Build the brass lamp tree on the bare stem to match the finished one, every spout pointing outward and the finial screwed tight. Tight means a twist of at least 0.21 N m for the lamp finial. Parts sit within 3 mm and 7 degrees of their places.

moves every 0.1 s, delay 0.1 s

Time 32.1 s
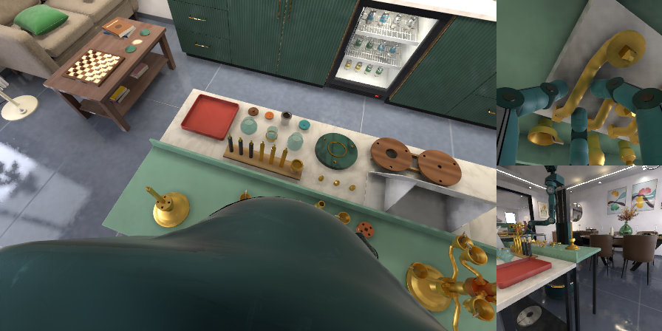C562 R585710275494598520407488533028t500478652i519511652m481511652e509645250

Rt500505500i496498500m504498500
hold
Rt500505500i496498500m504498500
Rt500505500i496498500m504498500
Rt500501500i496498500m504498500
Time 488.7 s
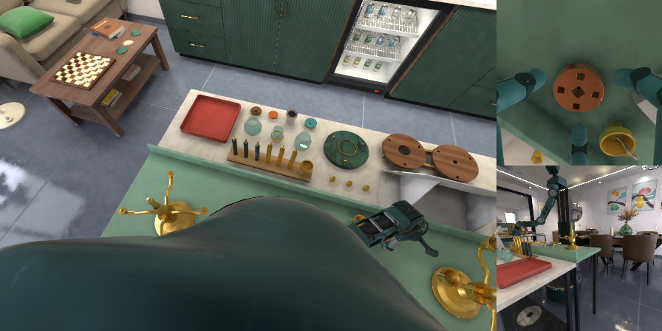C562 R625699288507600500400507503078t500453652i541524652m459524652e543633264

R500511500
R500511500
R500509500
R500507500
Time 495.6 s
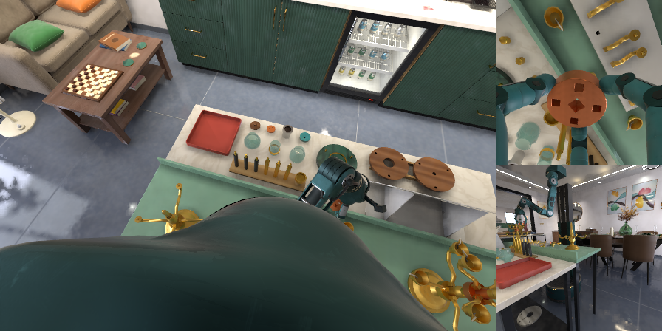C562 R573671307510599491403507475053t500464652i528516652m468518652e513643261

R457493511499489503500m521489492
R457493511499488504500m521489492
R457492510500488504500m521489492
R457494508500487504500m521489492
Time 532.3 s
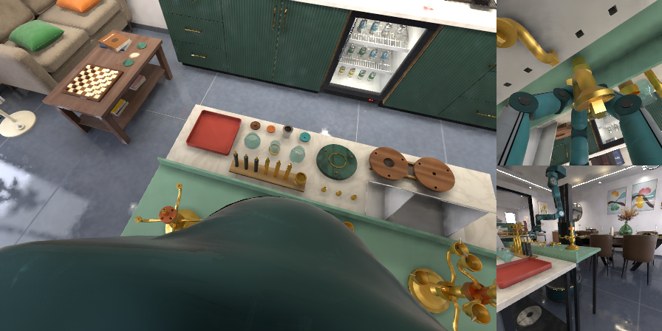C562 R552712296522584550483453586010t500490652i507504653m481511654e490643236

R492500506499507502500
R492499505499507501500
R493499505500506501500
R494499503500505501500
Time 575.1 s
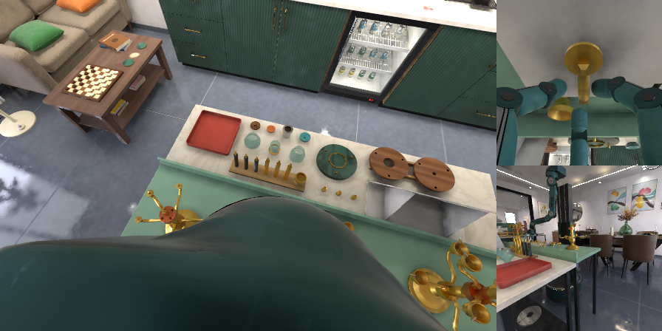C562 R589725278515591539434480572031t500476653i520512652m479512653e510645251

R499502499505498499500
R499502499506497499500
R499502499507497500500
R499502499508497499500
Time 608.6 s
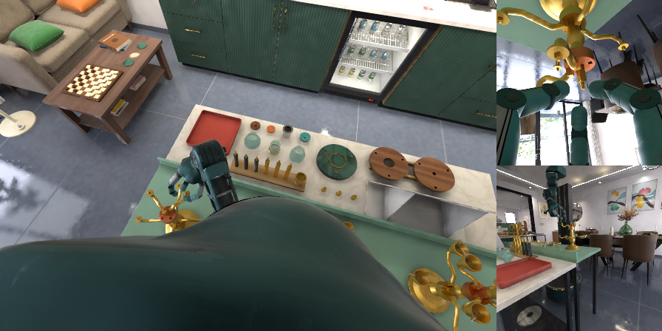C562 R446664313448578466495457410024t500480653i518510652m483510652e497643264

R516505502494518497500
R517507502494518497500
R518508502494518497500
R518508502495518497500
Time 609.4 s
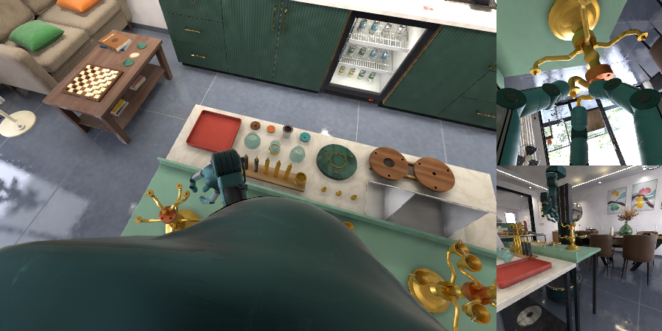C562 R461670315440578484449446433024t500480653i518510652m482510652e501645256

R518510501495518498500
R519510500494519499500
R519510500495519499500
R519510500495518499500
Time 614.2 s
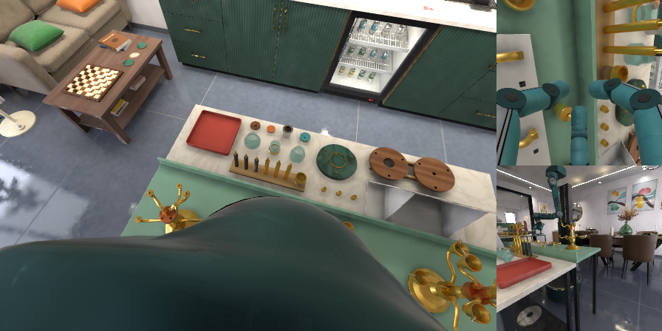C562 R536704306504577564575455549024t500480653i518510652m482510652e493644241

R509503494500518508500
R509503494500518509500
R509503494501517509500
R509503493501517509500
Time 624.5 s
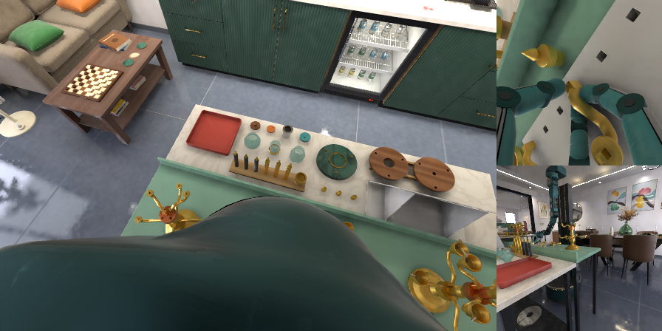C562 R555728288517572568483570430013t500475653i508505653m491505654e506645248

hold
hold
R500499501
hold
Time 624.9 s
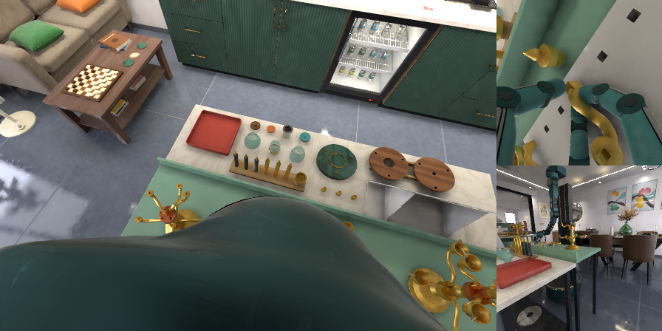C562 R555727288517572568483570430013t500475653i508505653m491505654e505645248

hold
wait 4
R501499499
hold
hold
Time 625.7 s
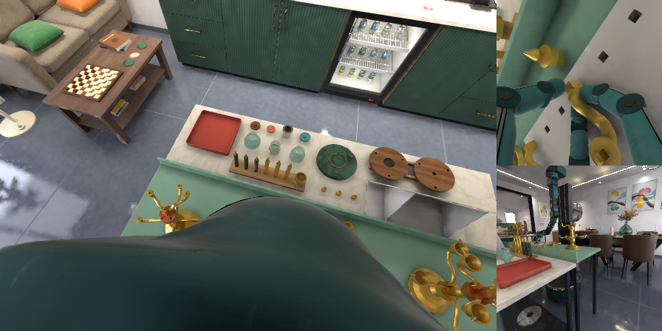C562 R555727288517572568483570430013t500475653i508505653m491505654e505645248

hold
Ri498499500m503498498
Ri498499499m504498497
Ri497498499m505497497
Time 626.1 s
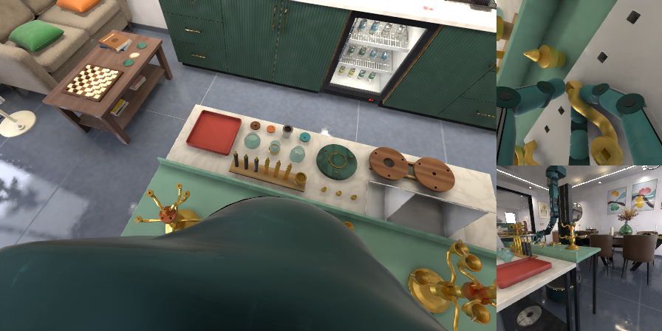C562 R555727288517572568483570430013t500475653i508505653m491505654e505645248

Ri496498498m506497497
hold
hold
hold
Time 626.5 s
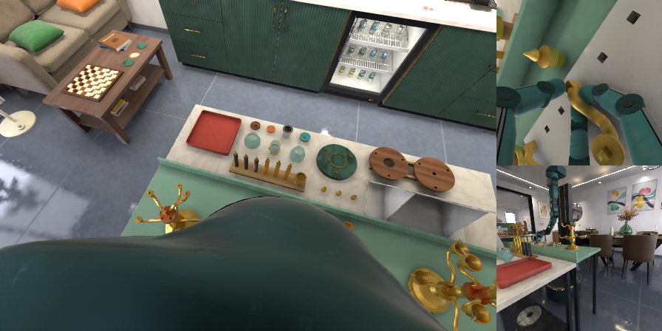C562 R555727288517572568483570430011t500475653i508504653m493504652e505645248

hold
hold
R499500501500501500500
R498500501500503500500
hold
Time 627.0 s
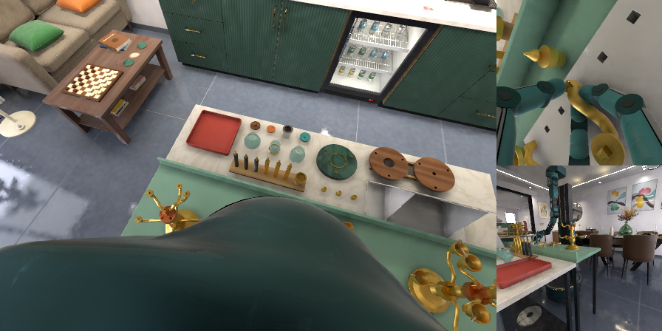C562 R555727288517572568483570430011t500475653i508504653m494504652e504645248

hold
hold
R499500500500502501500
R499500500501505502500
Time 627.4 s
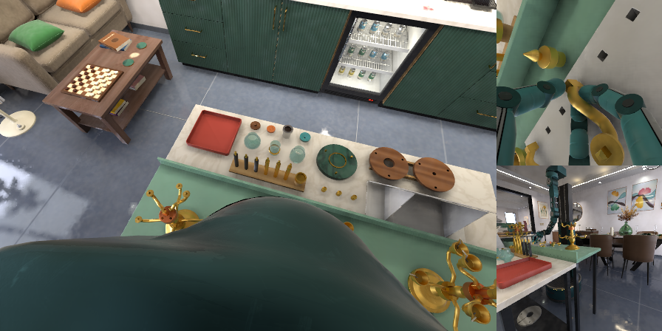C562 R555727288518572567481570431010t500475653i507504653m494503652e503645248

R499499501501506503500
R500499501501506503500
hold
hold
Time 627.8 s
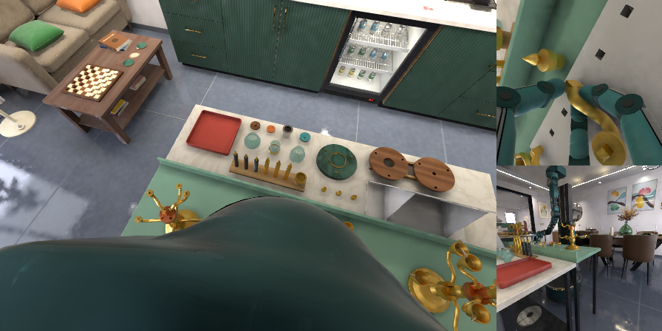C562 R555727289521572567474570433010t500475653i507504653m494503652e500645249

hold
Rt500504500i500500499m501500500
hold
hold
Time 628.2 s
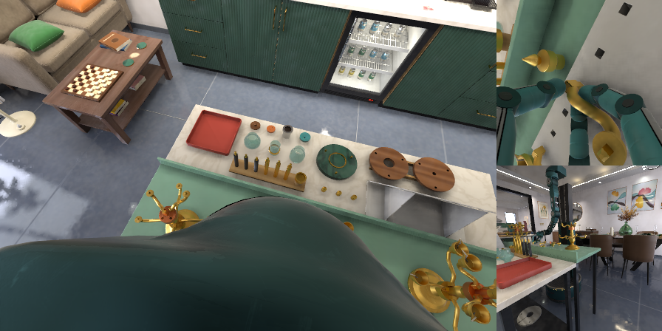C562 R554727289521572567472570434009t500477653i508505653m494503652e500645249

Ri498499499
Ri497498499m501499499
hold
hold
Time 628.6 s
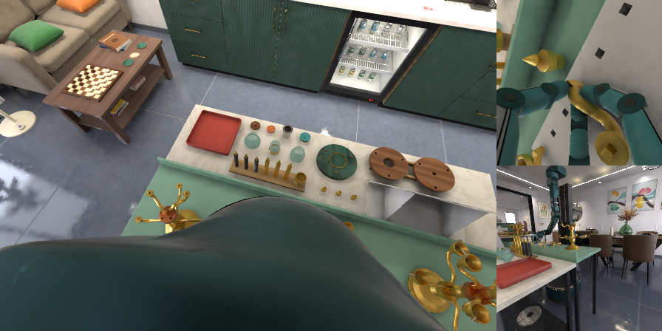C562 R555727289521572567473570434008t500479653i508505653m494503652e500645249

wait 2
R500499500
R500498500499500499500
R499498501499500498500
R499498501499500498500
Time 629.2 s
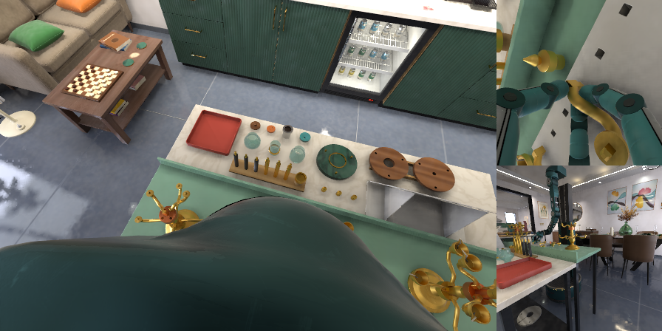C562 R555727289521572566473569433008t500478653i508505653m494504652e499645249

R499497501499500499500
R500497500499500499500
R500497500
R500496500
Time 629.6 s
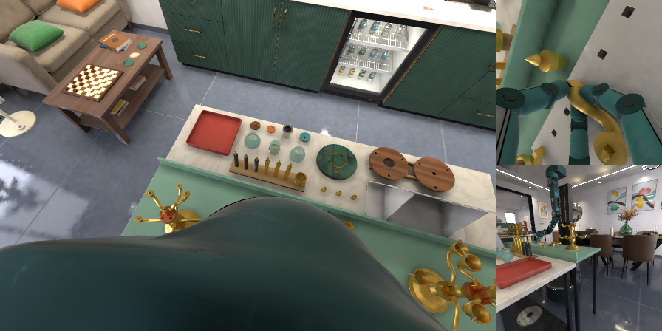C562 R554726289523573565474569432008t500479653i508505653m494504652e497645250

hold
hold
hold
R500498500
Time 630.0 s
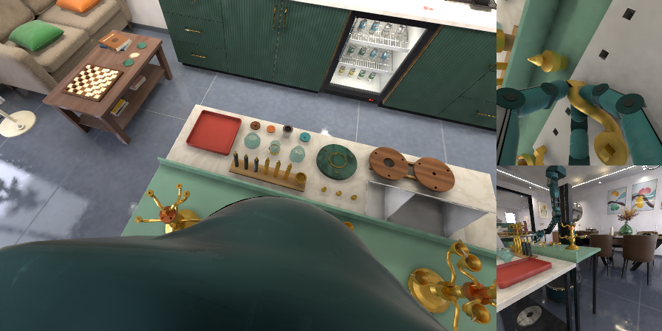C562 R554725289523573565474569432008t500478653i508505653m494504652e496645250

R501497500
R500496501
R500496501
R500495500
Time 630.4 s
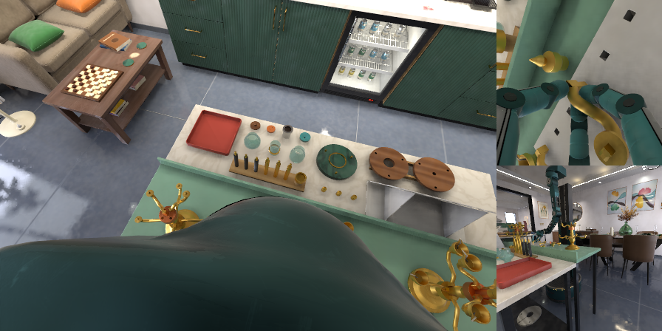C562 R555724289523573565474569432008t500479653i508505653m494504652e495645250

R501495500
R501496500i499499499
R500497500i498499499m503498499
Rt500501499m504498498
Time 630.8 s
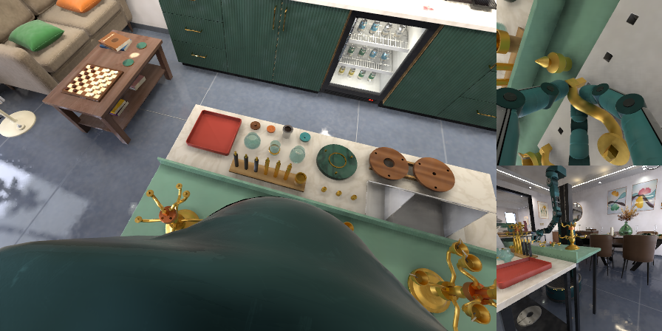C562 R555722289523572565475569432009t500478653i508505653m493504652e493644251

Ri497498498m505497497
Ri496498497
Rt500502499i495497497
hold
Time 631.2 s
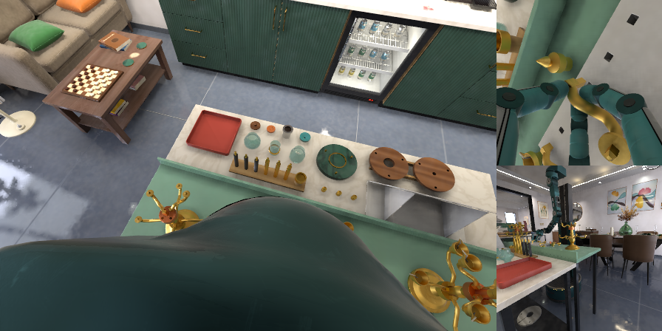C562 R555722289523572565474569432008t500478652i508505652m494503652e493644251

hold
R500498500499500501500
R500496500
R500495500498500501500
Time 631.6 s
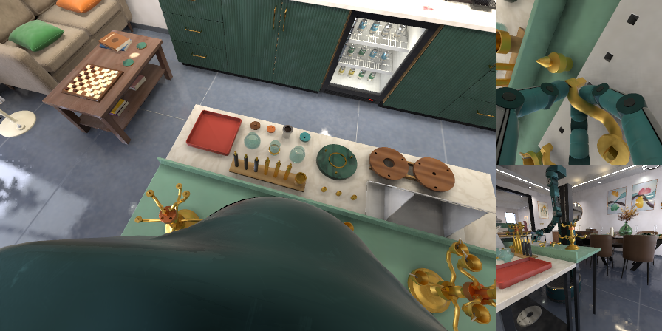C562 R555722289523573565474569432008t500479652i508504652m494503652e493644251

R500496499498500501500
R500495500498500502500
R500494500498500503500
R500493501497500503500
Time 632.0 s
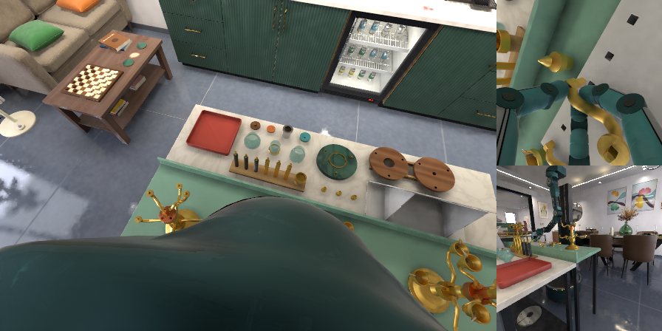C562 R555720289521575563472566430008t500479652i508504652m494503652e489644251

R501492500496500503500
R501490501496500504500
R501489501496500504500
R500489501496500504500
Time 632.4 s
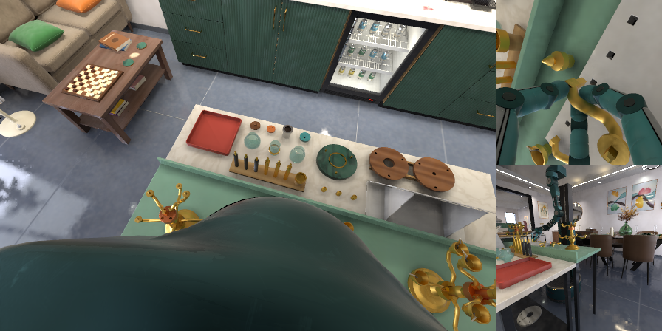C562 R555717289517579559470561427008t500479652i508504652m494503652e487643251

R499490502496500503500
R495491506496499502500
R491492510497498501500
R489493511498497501500
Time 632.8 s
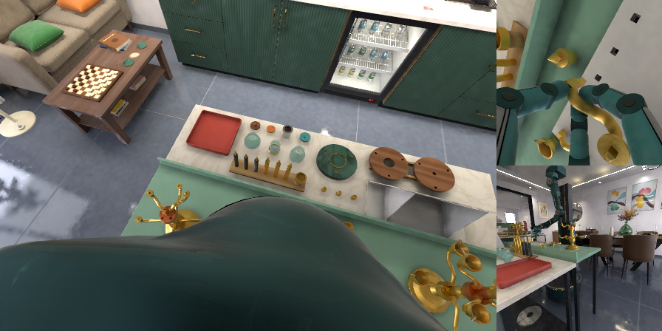C562 R553713291513583554468555423008t500479652i508504652m494503652e482642249

R489495511499497501500
R490496511499497501500
R490497511500496501500
R491497510500496501500
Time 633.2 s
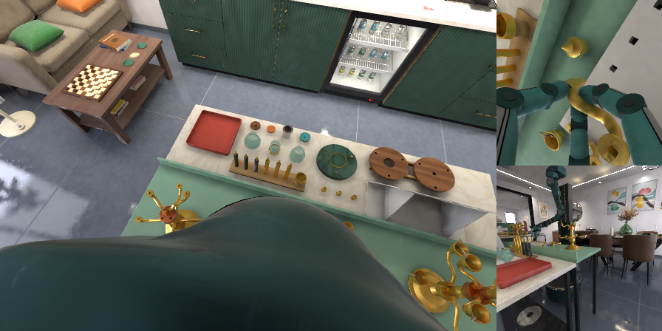C562 R550711295510584553470553421008t500479652i507504652m494503652e480642247

R492497509500497501500
R494498507500498501500
R496498506500498500500
R497499505500498500500
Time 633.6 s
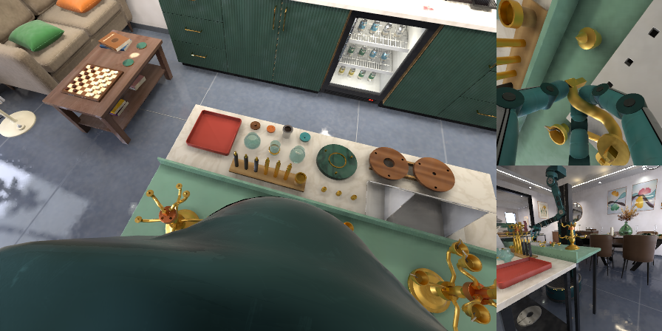C562 R546710298506585553473552419007t500479652i507504652m494503652e479641245

R498499504
R498500503
hold
hold
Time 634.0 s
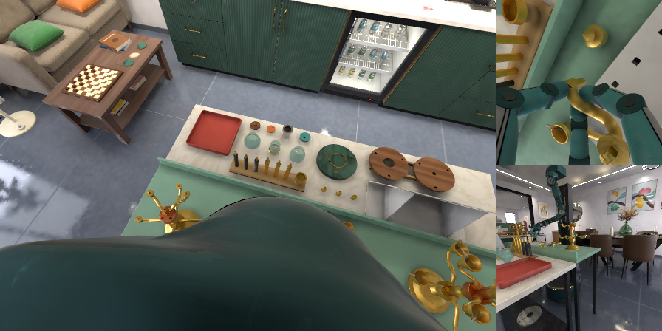C562 R545710300505585553474552419007t500479652i507504652m494503652e479641243

hold
R499499501500499500500
R498499503
R497498505500498500500
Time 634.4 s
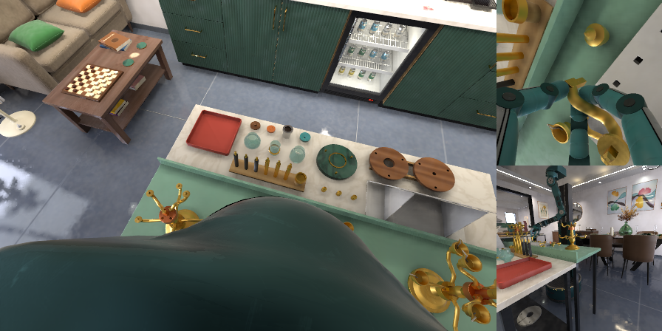C562 R545710301505585553475552419007t500479652i507504652m494503652e479641243

R496499506500498501500
R496499508500497501500
R494499509500497500500
R493498510500497500500
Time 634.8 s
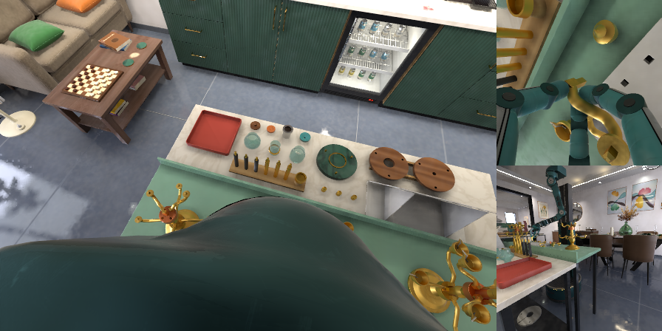C562 R543709304502585553478552418007t500479652i507504652m494503652e480642241

R492498511500497500500
R492498514501496500500
R491499515501496500500
R490499517501496501500
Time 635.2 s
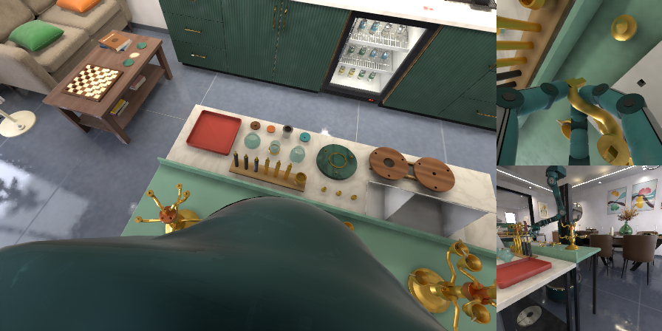C562 R540709309500585553481552417007t500479652i507504652m494503652e481642239

R489499518501495501500
R488499519501495500500
R487499520501496499500
R486499520501496500500
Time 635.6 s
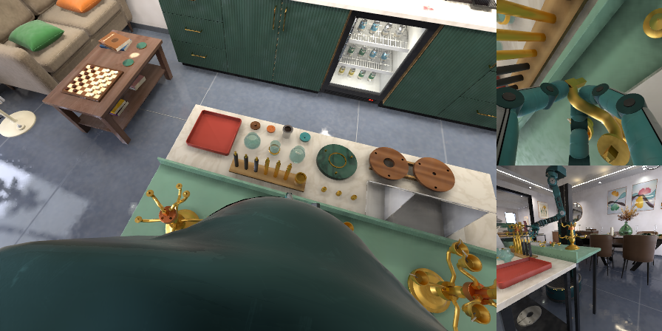C562 R535709316496584554487553416007t500479652i507504652m494503652e485642236

R486499520501496500500
R485499519501497500500
R484498519502498500500
R484498518502498500500
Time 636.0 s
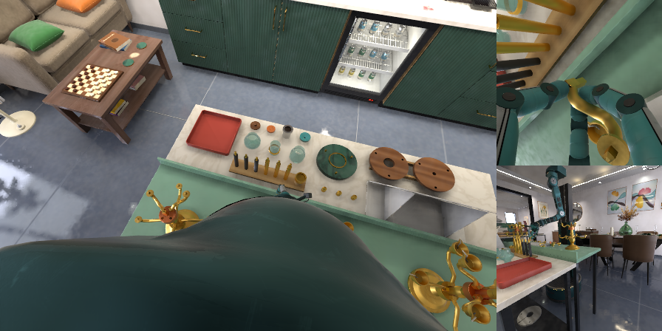C562 R529709325494584555491554416007t500479652i507504652m494503652e489643234

R483498516501498499500
R481498515501498499500
R480498514
R480499513
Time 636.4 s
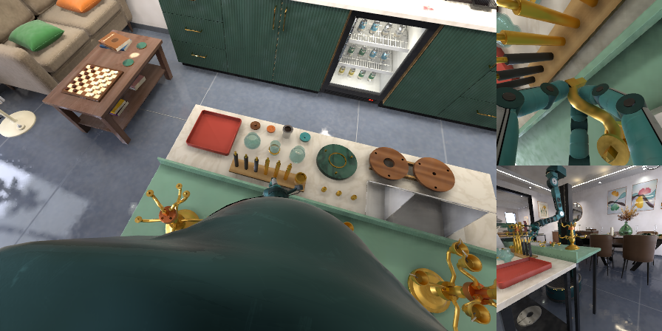C562 R521708332493583556493556417007t500479652i507504652m494503652e493643233

R480500512501500500500
R479499510501500499500
R478498509
R476498508
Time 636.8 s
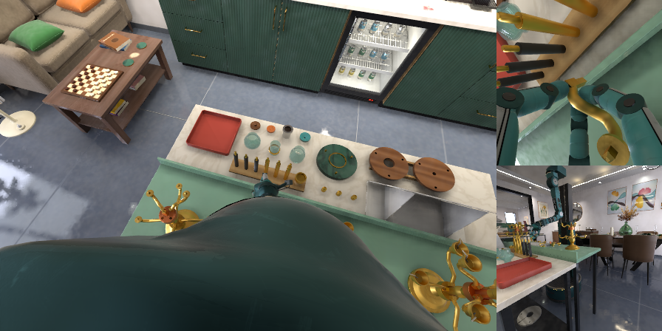C562 R513708336494582557494556418007t500479652i507504652m494503652e497643232

R475498506500499499500
R475498503
R476496500
R477495498500500499500
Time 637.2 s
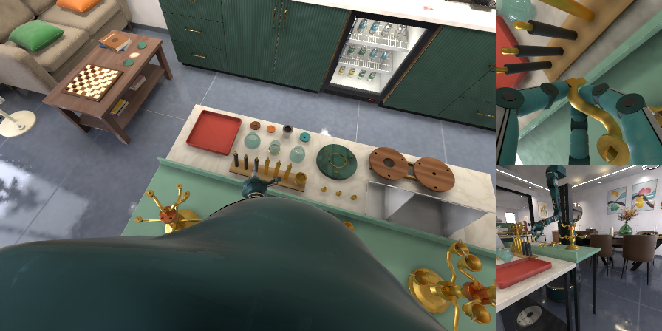C562 R503707338495582556495556417007t500479652i507504652m494503652e502643231

R477495495
R477495493499499499500
R478494491499498500500
R478493490499497500500
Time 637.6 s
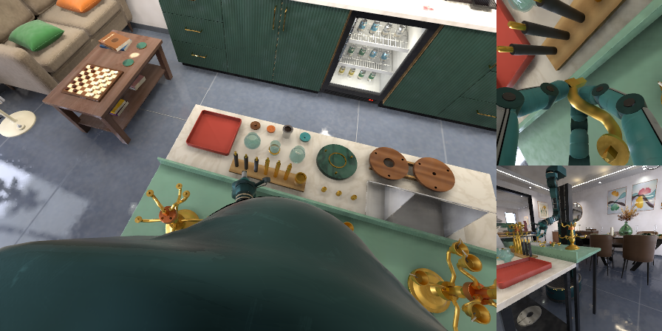C562 R493705336496583556497556417007t500479652i507504652m494503652e506643229

R480493488499497499500
R481492487499497499500
R482492486499497500500
R484491485499496500500
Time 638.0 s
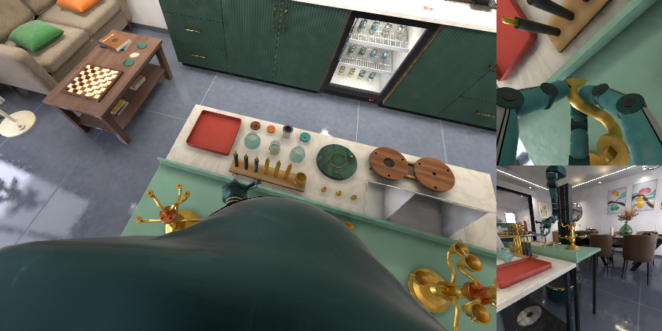C562 R485702331494583555500555416007t500479652i507504652m494503652e511642227

R485491484499496500500
R485490485499495501500
R485491484499495501500
R486491484499495501500
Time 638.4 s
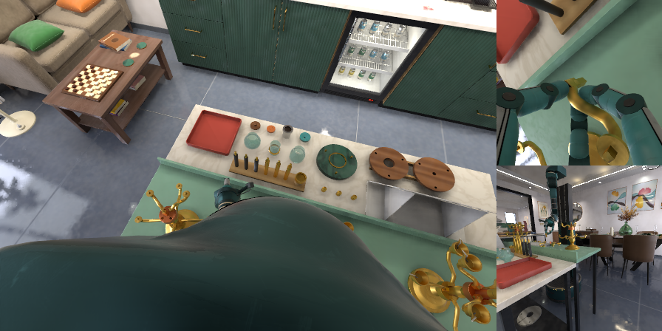C562 R478698324490584553506554416007t500479652i507504652m494503652e517640224

R487491484499495500500
R488492485499495500500
R489492487499495501500
R491493488499495501500
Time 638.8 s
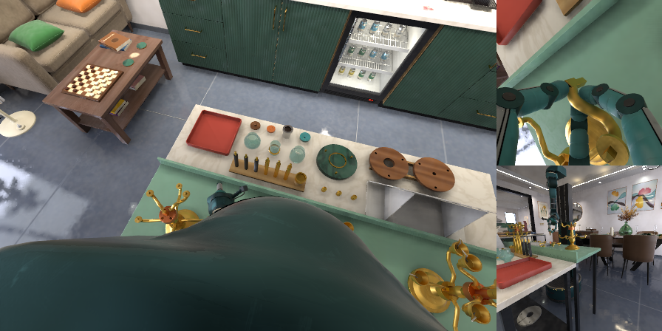C562 R473695319487585552511553416007t500479652i507504652m494503652e522639224

R492493489500496501500
R492493490500496500500
R493495491499497500500
R495495493499497500500
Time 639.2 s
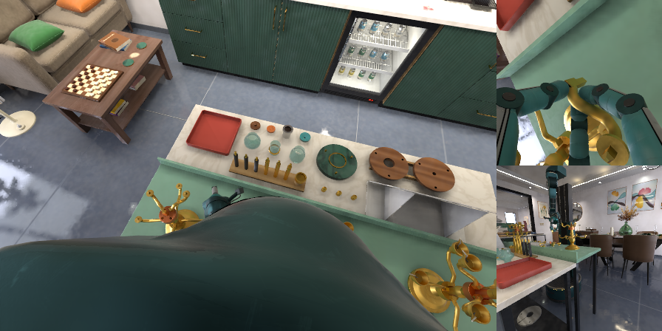C562 R469692314483585550516553416007t500479652i507504652m494503652e527638224

R496496494
R496497495500498501500
R496498496500498501500
R498499497
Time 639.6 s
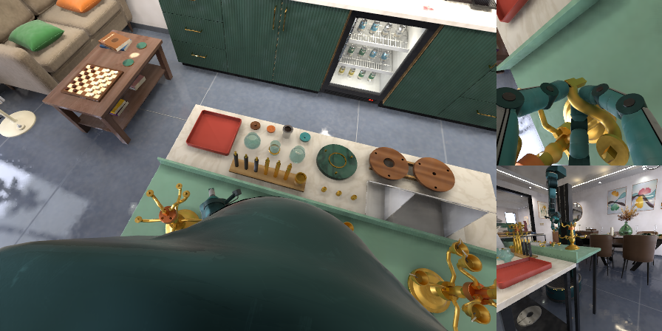C562 R468691312481585549518552417007t500479652i507504652m494503652e528637224

hold
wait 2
R499498498500499500500
R498497497500498500500
R497496496500498500500
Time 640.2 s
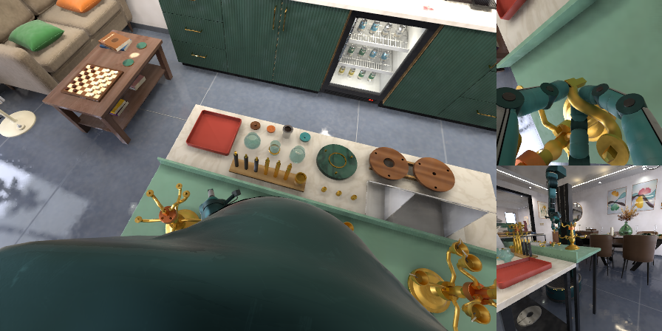C562 R467690311481585549519552417007t500479652i507504652m494503652e529637224

R496496495499498500500
R495496494499497500500
R494495493500497500500
R493494492500496501500
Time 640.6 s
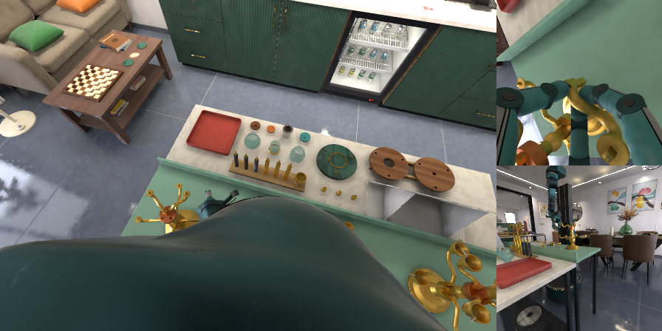C562 R466689309479585548522552417007t500479652i507504652m494503652e530637224

R492492490499495501500
R491492490499495501500
R491492489500495501500
R490492490500494501500
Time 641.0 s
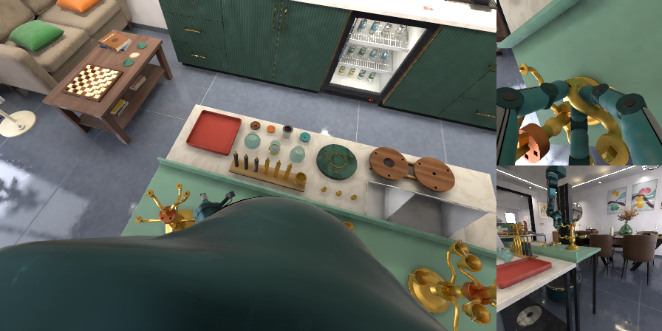C562 R462686305475585546526552418007t500479652i507504652m494503652e534636225

R490492490500494501500
R490492490500494501500
R490492490500494501500
R490492490500494501500
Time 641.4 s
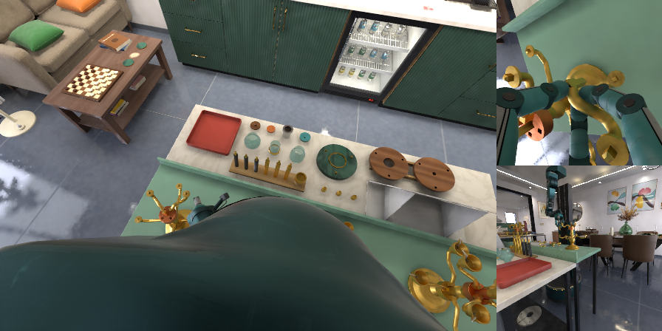C562 R458683301470585544532552421007t500479652i507504652m494503652e537635227

R489492491500494501500
R489492491500494501500
R488492491500494502500
R488492491500494502500
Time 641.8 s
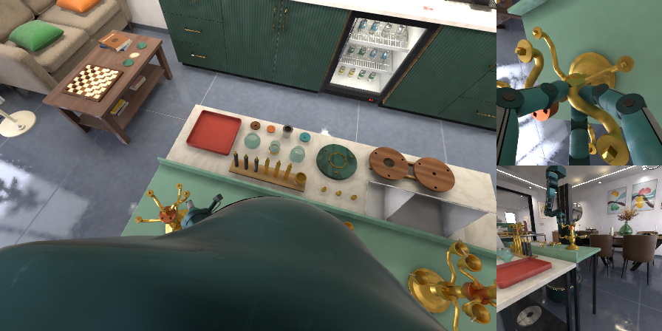C562 R454680297466584542538553424007t500479652i507504652m494503652e539635230

R488493491500494501500
R488492492501494501500
R488492493501494501500
R487492494501494501500
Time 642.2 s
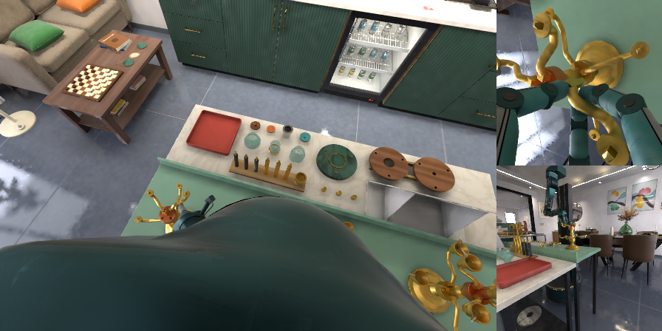C562 R449677294461583539543554428007t500479652i507504652m494503652e540635233

R485492493501494501500
R485493494501495501500
R486495495501495501500
R487497496502495500500
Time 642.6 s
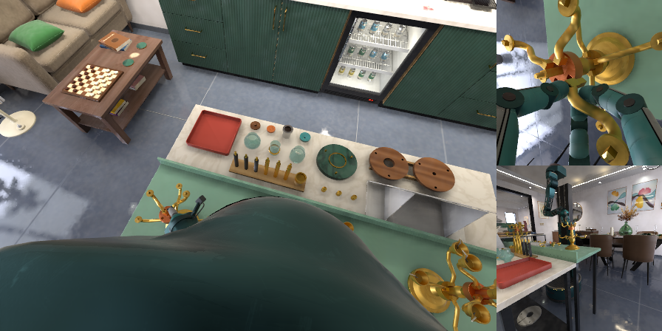C562 R443673291457582537548556433007t500479652i507504652m494503652e538636236

R488499498502496499500
R491502500502497499500
R494504501501498499500
R498503501
